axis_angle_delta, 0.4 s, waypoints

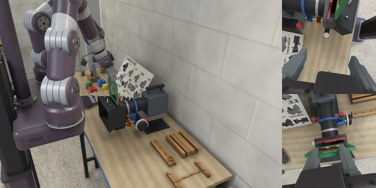R 342 92 358, 38 0 -92, 0 -100 0, 43. L 352 257 305, -1 -34 -94, -100 2 0, 94. Base. Camera -12 -923 823, 40 79 -47, 89 -45 1

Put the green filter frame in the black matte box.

right position: 0.0 0.0 -0.7; gripper: 3.0
left position: 0.0 0.0 0.0; rotation: 0.37 0.04 -0.93 0.1
base: 0.0 0.0 0.0
